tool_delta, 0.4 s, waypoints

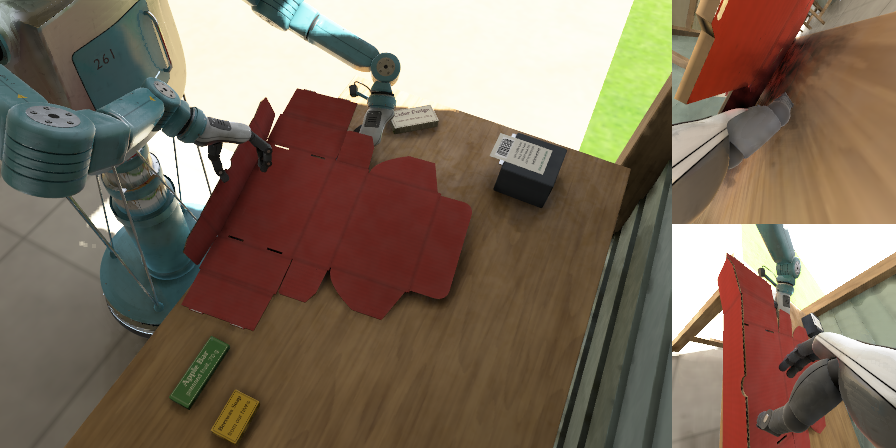R -185 792 700, 15 97 -17, 93 -9 35, 61, tips 15 8 124, 21 84 125, 5 84 125. L 83 938 830, 14 94 -30, 37 23 90, 44, tips 64 -89 69, 27 -144 97, 4 -153 103. Base. Camera 1689, 0 81 58, 100 0 0

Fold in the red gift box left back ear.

R503522501493494470499t500501500i500500500m500500500 L500500500500500500501t500500500i500500500m500500500 B500500500
